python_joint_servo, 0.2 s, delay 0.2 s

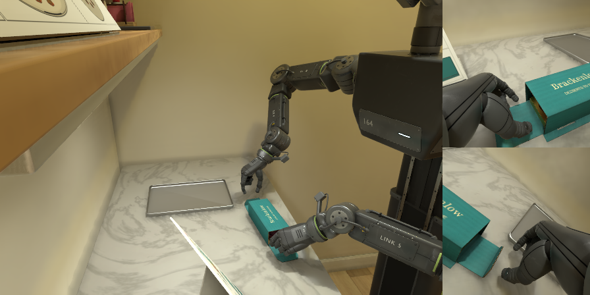R joints 50 81 -99 129 0 -46 98, 373 -287 870, 6 10 -99, 100 -7 5, 21, tips 12 16 105, 13 63 105, 5 37 62, -8 34 55, -18 33 50. L joints 13 28 -58 112 6 -48 75, 394 -32 847, -4 -57 -82, -100 7 0, 25, tips 13 -13 104, 13 -66 105, 5 -37 62, -8 -34 55, -18 -32 50. Torso joints 801. Base. Camera 768 563 1408, -30 -88 -37, -94 33 -2
right.servo_j([0.867, 1.406, -1.733, 2.256, -0.002, -0.811, 1.719])
right.gripper.move(0.021)
right.move_thumb(0.012, 0.016, 0.105)
right.move_index(0.013, 0.063, 0.105)
right.move_middle(0.005, 0.037, 0.062)
right.move_ring(-0.008, 0.034, 0.055)
right.move_little(-0.018, 0.033, 0.050)
left.servo_j([0.221, 0.496, -1.005, 1.961, 0.104, -0.846, 1.318])
left.gripper.move(0.025)
left.move_thumb(0.013, -0.013, 0.104)
left.move_index(0.013, -0.066, 0.105)
left.move_middle(0.005, -0.037, 0.062)
left.move_ring(-0.008, -0.034, 0.055)
left.move_little(-0.018, -0.032, 0.050)
torso.move(0.801)
base.move(0.000, 0.000, 0.000)

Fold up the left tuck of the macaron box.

right.servo_j([0.888, 1.471, -1.693, 2.276, 0.094, -0.585, 1.781])
right.gripper.move(0.024)
right.move_thumb(0.013, 0.014, 0.105)
right.move_index(0.013, 0.064, 0.105)
left.servo_j([0.269, 0.504, -1.030, 2.040, 0.071, -1.080, 1.266])
left.gripper.move(0.000)
left.move_thumb(0.015, -0.046, 0.096)
left.move_index(0.016, -0.034, 0.097)
left.move_middle(0.005, -0.037, 0.060)
left.move_ring(-0.008, -0.034, 0.053)
left.move_little(-0.018, -0.033, 0.048)
